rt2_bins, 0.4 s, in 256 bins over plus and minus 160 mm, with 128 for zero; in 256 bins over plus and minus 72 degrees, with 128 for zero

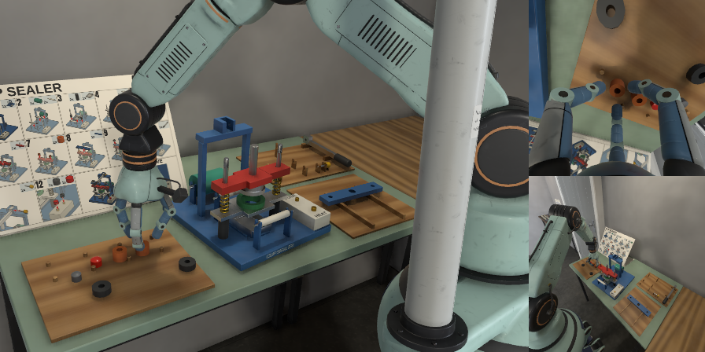R 440 323 47, 0 0 -100, 9 100 0, 38, tips 0 -27 146, 24 13 147, -23 14 146. Base. Camera -325 650 571, 71 -57 -43, -60 -80 7

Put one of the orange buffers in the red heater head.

0 129 128 117 128 128 128 186 128 128 128 128 128 128 128 128 128 128 128 128
